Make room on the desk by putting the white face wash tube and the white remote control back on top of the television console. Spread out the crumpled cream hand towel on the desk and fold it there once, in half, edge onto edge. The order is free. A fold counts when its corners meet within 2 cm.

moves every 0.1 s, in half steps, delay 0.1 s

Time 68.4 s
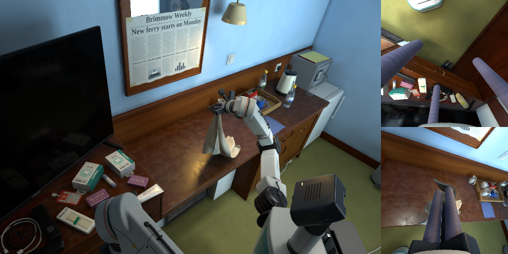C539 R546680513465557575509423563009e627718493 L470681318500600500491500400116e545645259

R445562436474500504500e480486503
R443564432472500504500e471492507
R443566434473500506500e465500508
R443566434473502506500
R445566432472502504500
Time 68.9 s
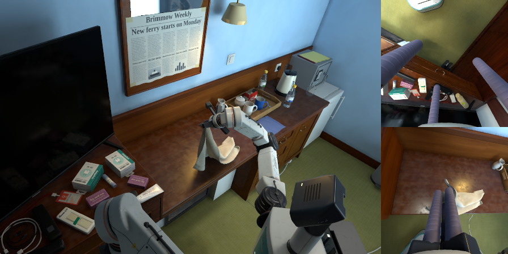C539 R529701494463573557514443581009e620717495 L470681318500600500491500400116e545645260

R443564432474500504500
R443564432475500506500
R443564432473502506500
R443564432473502506500
R442568438471500507500
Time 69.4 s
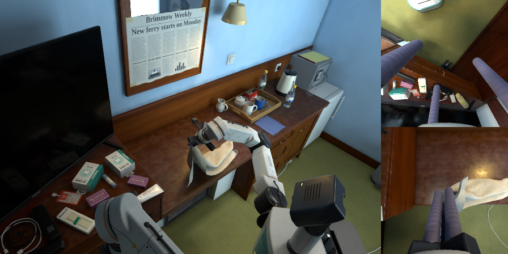C539 R514718478461582541517463591009e610717496 L470681318500600500491500400116e545645259

R442572444471500507500
R449574460473500498500
R455574475476500488500
R460574488478500477500
R464576500479500473500
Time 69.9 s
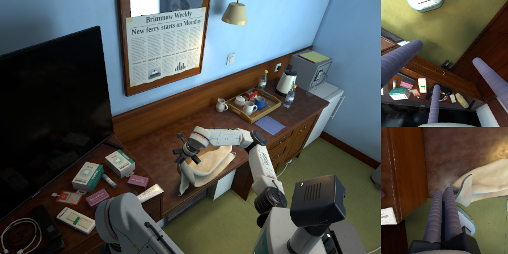C539 R500740469469593520516484597009e602716496 L470681318500600500491500400116e545645259

R465574510481500471500
R470574515481500471500
R471570519481500471500
R470566525484500474500
R466560530489500483500
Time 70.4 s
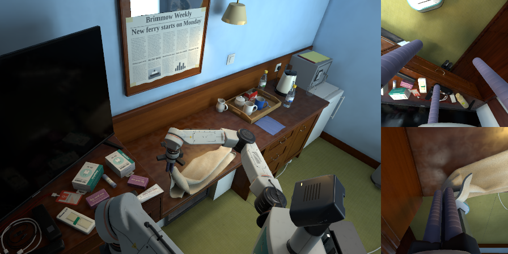C539 R489762475499600501514499599009e587715494 L470681318500600500491500400116e545645259

R465556534495500493500e458514493
R466552538
R464550542
R463546544
R463544546
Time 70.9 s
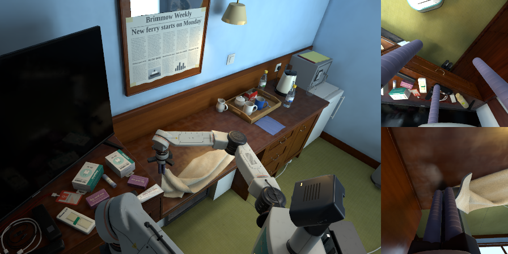C539 R480776485501600499514501599009e577719492 L470681318500600500491500400116e545645259

R463544546
R463544546
R466542542
R470536537
R475532532
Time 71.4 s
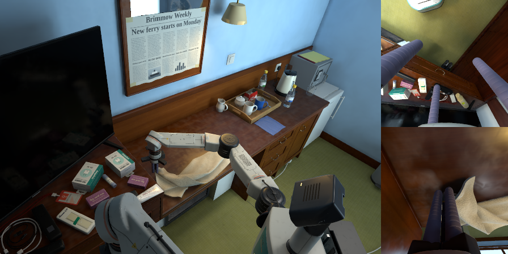C539 R470789497501600499514501599009e568722489 L470681318500600500491500400116e545645259

R478528528
R481526523
R485522519
R491510509
R498502502
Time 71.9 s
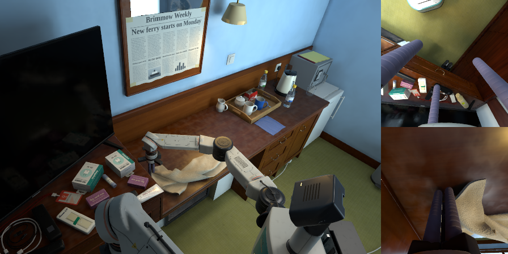C539 R465796503500600500513500599009e562724486 L470681318500600500491500400116e545645259

hold
hold
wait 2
R502496500
R500496500
R500496500
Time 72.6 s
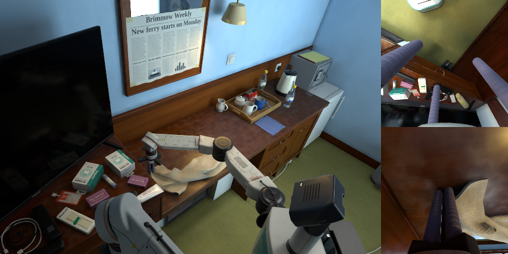C539 R465796503500600500513500599009e562724486 L470681318500600500491500400116e545645259

hold
hold
hold
R504480499500502500500
R508460501500504500500
R512434502500506500500
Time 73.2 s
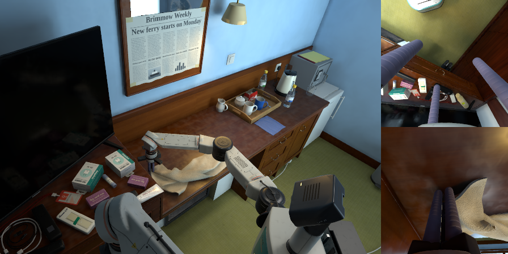C539 R465792504500600500515500599009e563722486 L470681318500600500491500400116e545645259

R512414502500506500500e507480503
R513404506500506500500
R513402506500508498500
R506400509502508498500
R500400512502510500500
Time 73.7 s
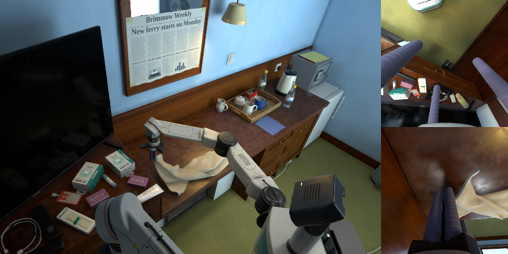C539 R468765507500600500522500597009e564714487 L470681318500600500491500400116e545645259

R492402515500512500500
R487404520502514500500
R481406523502514502500
R479410524502514502500
R479430522502512502500
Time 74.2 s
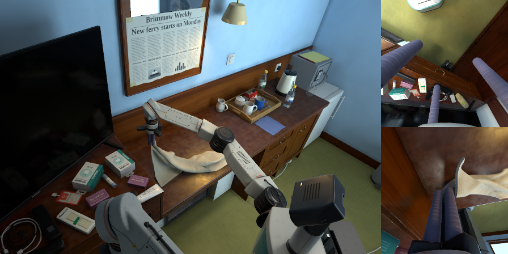C539 R463740513499600500535500594009e555701480 L470681318500600500491500400116e545645259

R477450520505510503500
R477460520505508505500
R475462522508510509500
R470462525513514518500
R464466530518516523500
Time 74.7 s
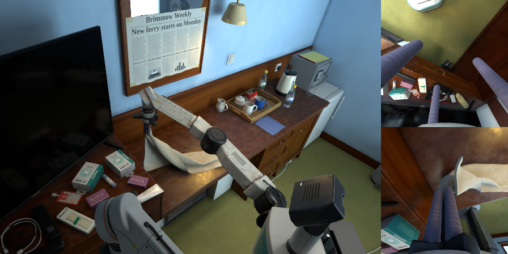C539 R456731519492599506544498590009e545695470 L470681318500600500491500400116e545645259

R463470534519516527500
R462474530516514526500
R471482521511512518500
R482488511508508511500
R492492503
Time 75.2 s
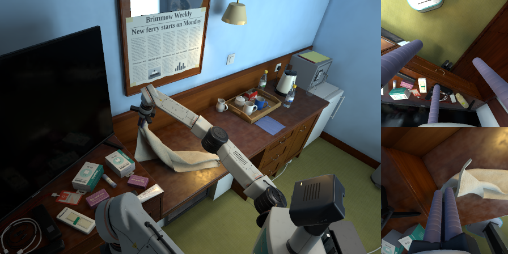C539 R447725527475595520555496584009e546696472 L470681318500600500491500400116e545645259

hold
R504498497500500502500
hold
hold
hold
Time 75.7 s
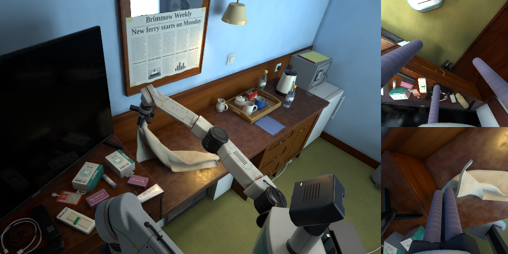C539 R447725527475595520555497584009e547696472 L470681318500600500491500400116e545645259

hold
R505496493
hold
hold
hold
